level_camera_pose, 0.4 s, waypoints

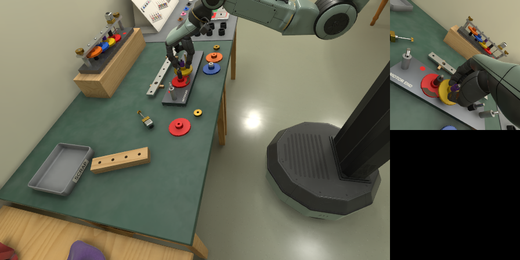R -112 425 659, -6 100 1, -97 -6 22, 14, tips 19 37 149, 31 71 150, 8 70 150, -14 51 68. Base. Camera 1310, -12 78 61, 99 15 0
R472606415494600501403494522014t500500500i500500500m500500500r500500500 B500500500

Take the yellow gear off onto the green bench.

R472603415494600501403494522000t502512497i499493498m500496498
